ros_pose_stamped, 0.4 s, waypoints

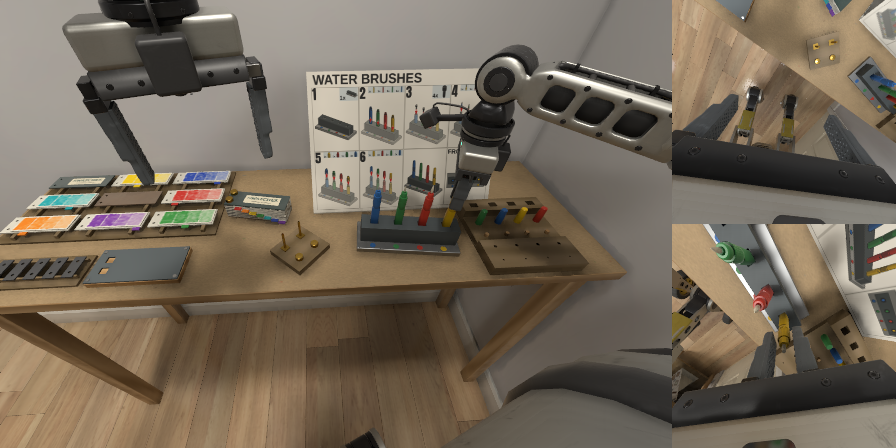R 382 -398 121, 0 0 -100, 72 -70 0, 22. L 403 -15 292, 0 0 -100, 0 -100 0, 110. Camera 114 -33 448, 65 -29 -71, -41 -91 0
right_pose: {position: {x: 0.3825, y: -0.3981, z: 0.1209}, orientation: {x: 0.921, y: 0.390, z: -0.001, w: 0.000}}
right_gripper: {position: 0.0221}
left_pose: {position: {x: 0.4029, y: -0.0154, z: 0.2923}, orientation: {x: 1.000, y: 0.000, z: 0.000, w: 0.000}}
left_gripper: {position: 0.1100}

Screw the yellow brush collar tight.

right_pose: {position: {x: 0.3827, y: -0.3981, z: 0.1207}, orientation: {x: 0.658, y: 0.753, z: 0.000, w: 0.000}}
left_pose: {position: {x: 0.4030, y: -0.0156, z: 0.2922}, orientation: {x: 1.000, y: 0.001, z: 0.000, w: 0.000}}
